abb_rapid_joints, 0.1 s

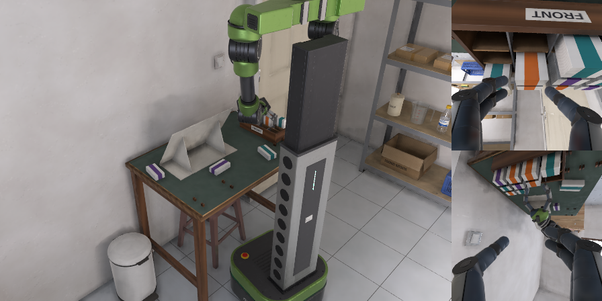R joints 60 10 90 -102 95 -20, 431 -435 1146, 27 84 -47, -96 19 -22, 57, tips 0 -38 146, 12 37 147, -12 37 147. L joints -51 12 63 -50 -24 -68, 464 -263 945, 16 -70 -70, 99 15 8, 58, tips 0 38 145, 12 -37 147, -12 -38 147. Torso joints 837. Base. Camera -1218 1221 2168, 68 -48 -55, -57 -82 0
T_ROB_R: MoveAbsJ [60.2,10.0,89.8,-102.0,94.8,-19.7], vmax, fine, tool0;
T_ROB_R: g_MoveTo 57.1;
T_ROB_R: Set_thumb [0.0,-37.5,145.7];
T_ROB_R: Set_index [11.5,36.8,146.6];
T_ROB_R: Set_middle [-11.5,36.7,146.7];
T_ROB_L: MoveAbsJ [-50.8,12.0,63.4,-50.0,-24.2,-67.6], vmax, fine, tool0;
T_ROB_L: g_MoveTo 58.4;
T_ROB_L: Set_thumb [0.0,37.7,145.1];
T_ROB_L: Set_index [11.5,-37.4,146.6];
T_ROB_L: Set_middle [-11.5,-38.3,146.6];
Set_torso [836.6];
Set_base [0.0,0.0,0.0];

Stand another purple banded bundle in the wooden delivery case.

T_ROB_R: g_MoveTo 56.9;
T_ROB_R: Set_thumb [0.0,-37.4,145.8];
T_ROB_R: Set_index [11.5,37.1,146.6];
T_ROB_R: Set_middle [-11.5,37.1,146.7];
T_ROB_L: MoveAbsJ [-50.5,8.6,73.3,-42.8,-29.0,-75.0], vmax, fine, tool0;
T_ROB_L: g_MoveTo 68.6;
T_ROB_L: Set_thumb [0.0,43.2,145.1];
T_ROB_L: Set_index [11.5,-42.1,146.6];
T_ROB_L: Set_middle [-11.5,-42.7,146.6];
Set_base [0.0,-0.1,0.0];
